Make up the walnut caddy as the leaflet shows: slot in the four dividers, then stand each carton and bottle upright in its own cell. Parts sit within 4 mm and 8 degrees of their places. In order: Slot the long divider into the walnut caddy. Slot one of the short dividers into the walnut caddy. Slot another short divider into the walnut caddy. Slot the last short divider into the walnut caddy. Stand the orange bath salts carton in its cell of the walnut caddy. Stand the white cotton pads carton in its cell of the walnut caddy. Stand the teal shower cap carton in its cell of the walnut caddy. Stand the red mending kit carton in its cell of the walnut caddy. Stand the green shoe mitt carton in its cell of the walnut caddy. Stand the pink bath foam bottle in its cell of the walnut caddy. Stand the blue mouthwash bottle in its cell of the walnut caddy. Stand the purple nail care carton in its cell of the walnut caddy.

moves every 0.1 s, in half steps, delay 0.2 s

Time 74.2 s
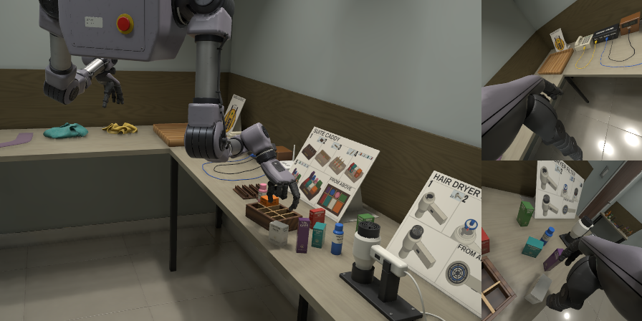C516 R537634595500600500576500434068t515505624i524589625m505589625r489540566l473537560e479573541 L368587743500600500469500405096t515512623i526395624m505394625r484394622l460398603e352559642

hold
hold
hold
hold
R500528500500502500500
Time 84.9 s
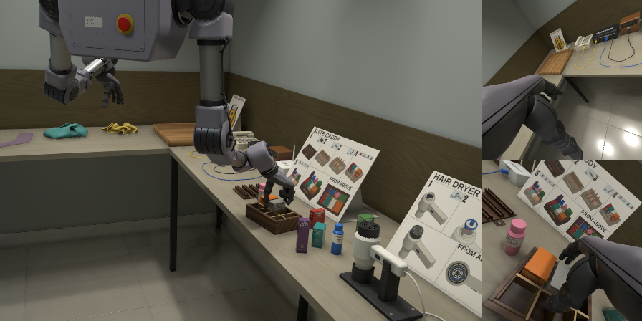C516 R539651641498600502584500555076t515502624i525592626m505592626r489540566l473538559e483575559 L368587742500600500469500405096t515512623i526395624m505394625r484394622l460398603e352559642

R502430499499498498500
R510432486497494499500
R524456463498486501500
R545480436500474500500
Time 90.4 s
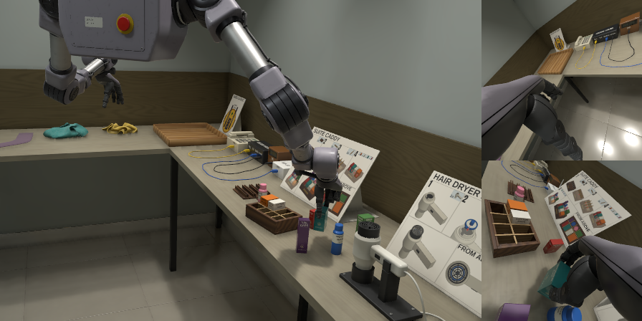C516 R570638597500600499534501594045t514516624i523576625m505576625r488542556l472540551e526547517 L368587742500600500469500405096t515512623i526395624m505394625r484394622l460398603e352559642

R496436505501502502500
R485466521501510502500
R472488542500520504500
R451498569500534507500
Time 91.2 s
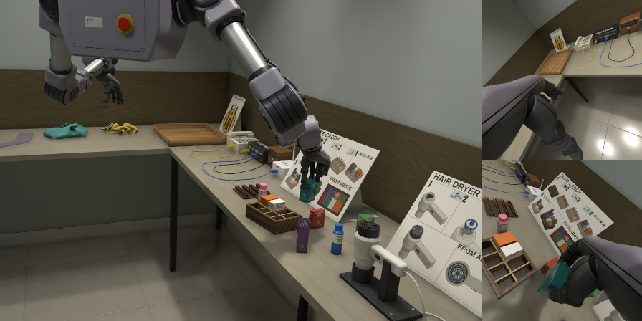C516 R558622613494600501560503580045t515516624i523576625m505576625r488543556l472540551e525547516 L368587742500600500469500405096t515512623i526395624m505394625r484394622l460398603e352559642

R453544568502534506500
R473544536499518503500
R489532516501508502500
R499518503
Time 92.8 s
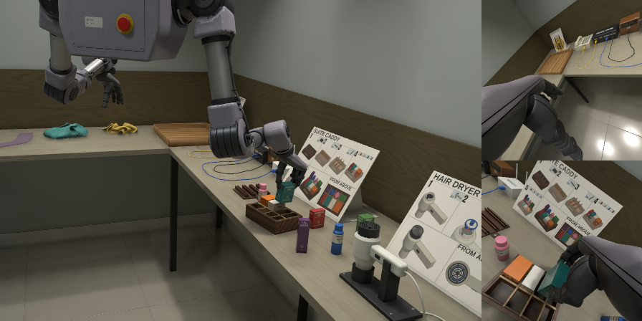C516 R545632633488599505582507557045t515516624i523576625m505576625r488543556l472540551e495572543 L368587742500600500469500405096t515512623i526395624m505394625r484394622l460398603e352559642

R500524500501500497500
R500514500
R502512499
R506508498
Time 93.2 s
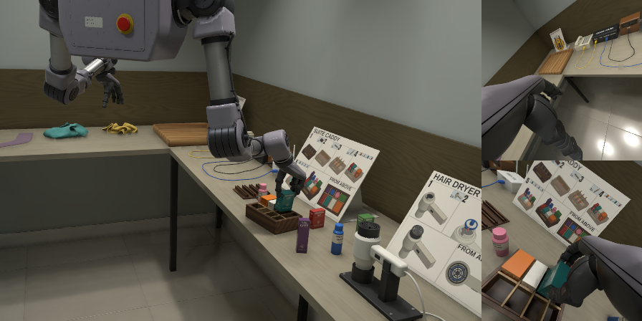C516 R545640633488599505582507557045t515516624i523576625m505576625r488543556l472540551e493573545 L368587742500600500469500405096t515512623i526395624m505394625r484394622l460398603e352559642

R511508498
R504512500497502495500
R495518503495500489500
R487530506493500485500
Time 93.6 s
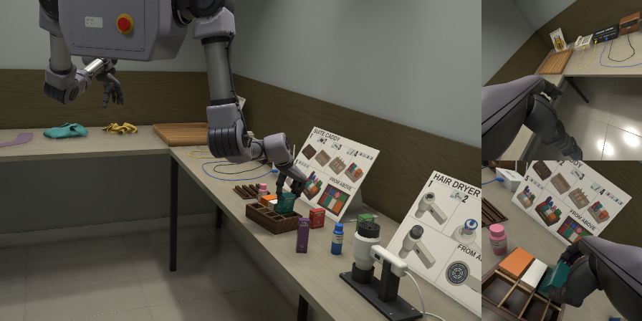C516 R546642632489599505582506557045t515516624i523576625m505576625r488543556l472540551e494573546 L368587742500600500469500405096t515512623i526395624m505394625r484394622l460398603e352559642

R487536506493500485500
R489532505496500490500
R494524502
R499516498499500498500
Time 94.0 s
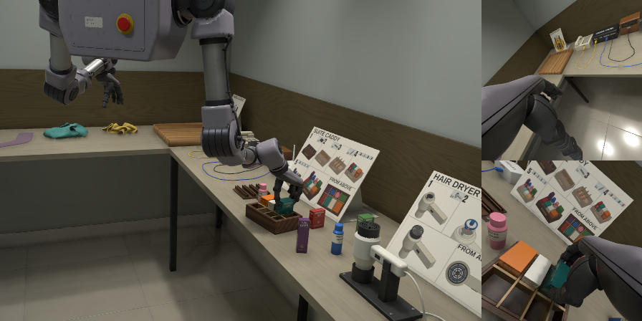C516 R545648633498600501582501557045t515516624i523576625m505575625r488543556l472540551e488574551 L368587742500600500469500405096t515512623i526395624m505394625r484394622l460398603e352559642

R500508500
R500504500
hold
hold
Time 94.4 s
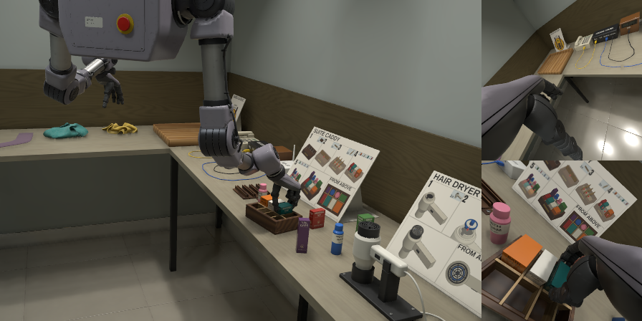C516 R544652633500600500582500557045t515516624i523576625m505575625r488543556l472540551e487575553 L368587742500600500469500405096t515512623i526395624m505394625r484394622l460398603e352559642

hold
R500500500t503529493i499486497m500486496
Rt501510499i500495499m500495499
Rt500499500i500501500m500501500
R500498500
Ri500501500
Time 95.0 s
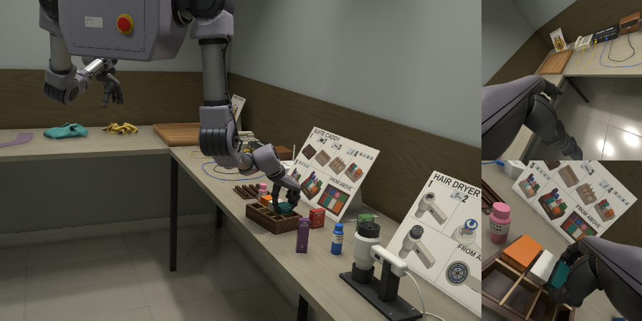C516 R544652633500600500582500557047t516515624i523577625m505576625r488543556l472540551e487575553 L368587742500600500469500405096t515512623i526395624m505394625r484394622l460398603e352559642

Rt500501500m500501500
Rt500498500i500503500m500503500
Rt500495500i501506500m500506500r500499503l500499502
Rt500492500i501510500m500509500r500499505l501498505
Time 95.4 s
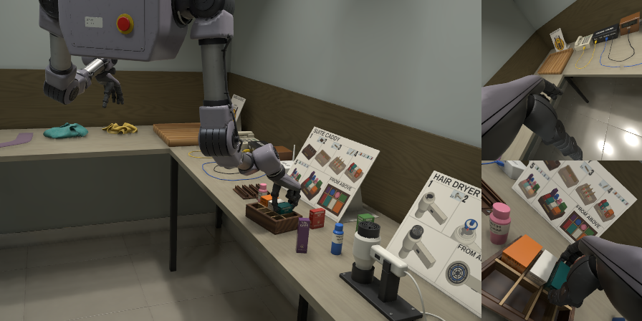C516 R544652633500600500582500557051t515512624i523579625m505578626r488543556l472540551e487575553 L368587742500600500469500405096t515512623i526395624m505394625r484394622l460398603e352559642

Rt500492500i501510500m500510500r500499505l501498506
Rt500493500i501509500m500509500r500499505l500498505
Ri500504500m500505500r500499505l500499504
Rr500499504
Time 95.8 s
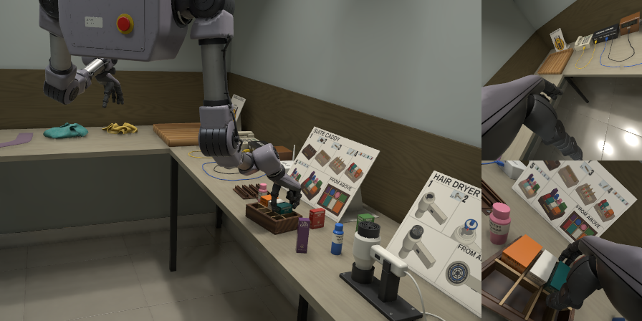C516 R544652633500600500582500557069t515505624i524589625m505588626r488542561l473538556e487575553 L368587742500600500469500405096t515512623i526395624m505394625r484394622l460398603e352559642

Rr500499503
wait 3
R500498500
R500494500
R500480500
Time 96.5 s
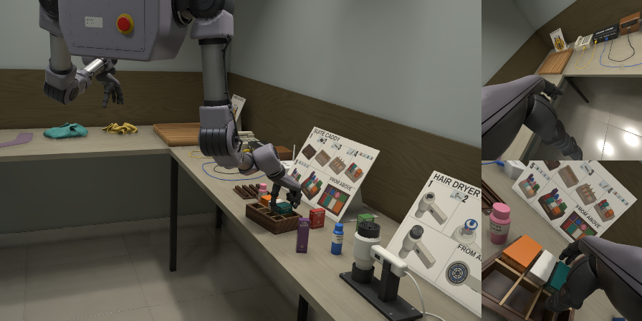C516 R544652633500600500582500557076t515501624i525592626m505592626r489540566l473538559e487575553 L368587742500600500469500405096t515512623i526395624m505394625r484394622l460398603e352559642

R500466500
R502458499
R507460500
R531474497500502500500
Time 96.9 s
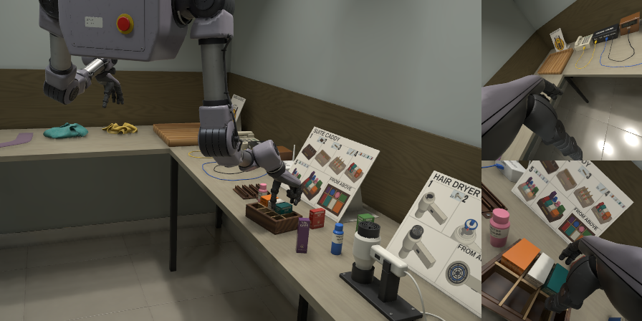C516 R544647633500600500582500557076t515501624i525592626m505592626r489540566l473538559e487575551 L368587742500600500469500405096t515512623i526395624m505394625r484394622l460398603e352559642

R559490496500504500500
R593498493500504500500
R610500494500506500500
R603504494
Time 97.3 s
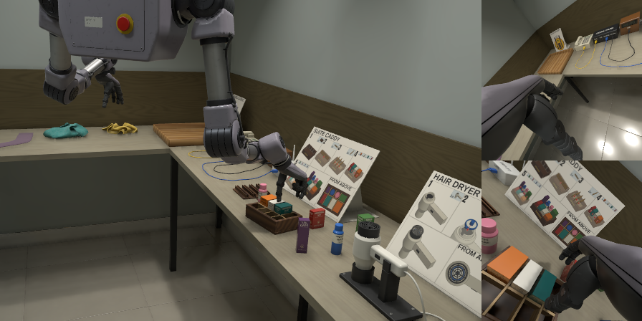C516 R551642632500600500583500555076t515501624i525592626m505592626r489540566l473538559e493574549 L368587742500600500469500405096t515512623i526395624m505394625r484394622l460398603e352559642

R578510496499504498500
R543520497
R515524498
R502516499502500499500
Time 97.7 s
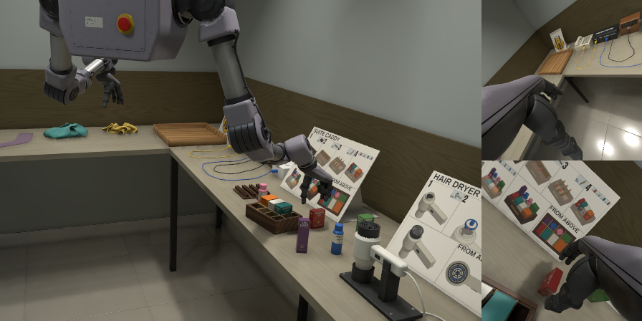C516 R572643631500600500585500553076t515501624i525592626m505592626r489540566l473538559e507570554 L368587742500600500469500405096t515512623i526395624m505394625r484394622l460398603e352559642

hold
hold
hold
R498522501500504500500t500502500i500499500m500498500
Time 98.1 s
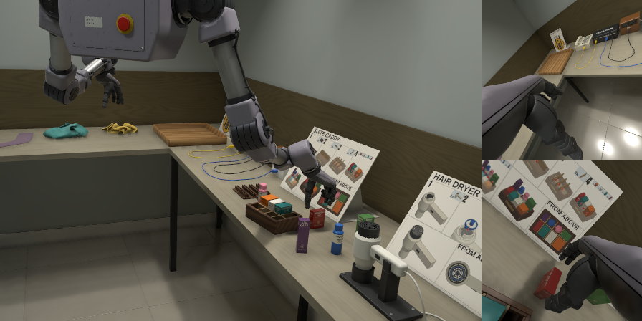C516 R574646631500600500585500552076t515501624i525592626m505592626r489540566l473538559e508570556 L368587742500600500469500405096t515512623i526395624m505394625r484394622l460398603e352559642

R498540501498508501500t500505500i500496500m500495500
R497540502t500505500i500495500
R501526502t500505500i500495500m500495500
R502514499t500505500i500495500m500495500
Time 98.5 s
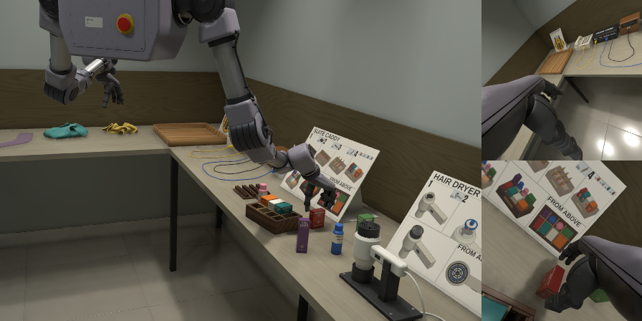C516 R574651631500600500587500550072t515503624i524591625m505590626r489540566l473538559e507571559 L368587742500600500469500405096t515512623i526395624m505394625r484394622l460398603e352559642

R500504500t500505500i500495500m500495500
Rt500505500i500495500m500495500
Rt500504500i500495500m500495500
Rt500504500i500495500m500495500
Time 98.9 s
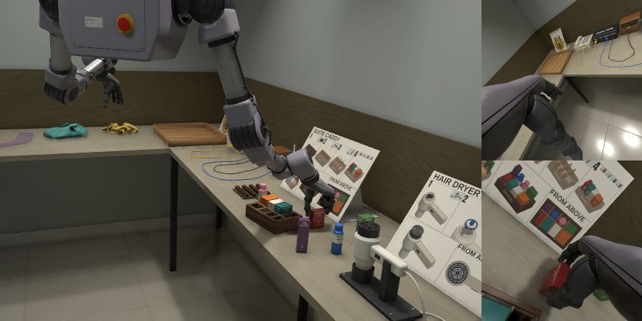C516 R574654631500600499587500549060t515509624i524584625m505583626r489540566l473538559e507571562 L368587742500600500469500405096t515512623i526395624m505394625r484394622l460398603e352559642

Rt500504500i500495500m500494500
Rt500499500i500495500m500494500
Rt500506500i500497500m500497499
Rt501521497i499492499m500492497r500500498l500500498
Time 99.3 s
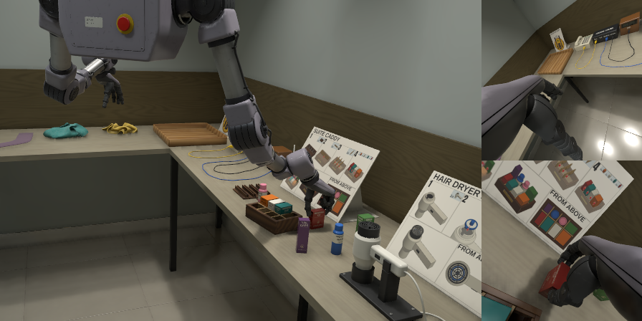C516 R574654631500600499587500549051t515513624i523579626m505578626r489540566l473538559e507571562 L368587742500600500469500405096t515512623i526395624m505394625r484394622l460398603e352559642

Rt502536491i499487497m500487495r500500497
Rt503538489i499483496m500483494l500500497
Rt503538489i498480496m500480494r500500497
R500496500i498480496r500500497l500500498
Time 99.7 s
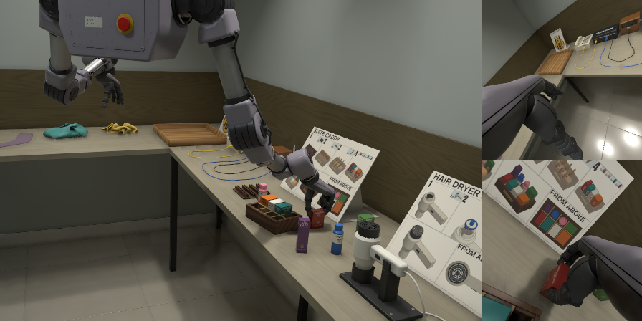C516 R574654631500600499587500549047t515515624i523577625m505577625r489540564l473538558e507571562 L368587742500600500469500405096t515512623i526395624m505394625r484394622l460398603e352559642

R500492500l500500498
R500482500t505537489r500500497l500500498
R500470500
R500458500r500501497l500501498
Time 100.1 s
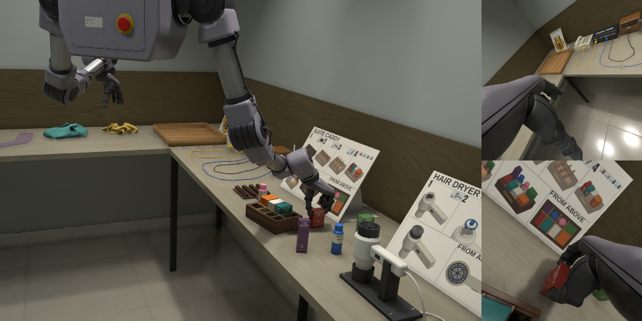C516 R574653631500600500587500549046t514516624i523576625m505576625r489540561l473538555e507571561 L368587742500600500469500405096t515512623i526395624m505394625r484394622l460398603e352559642

R500454500
R502468499
Rr500501499l500501498
hold
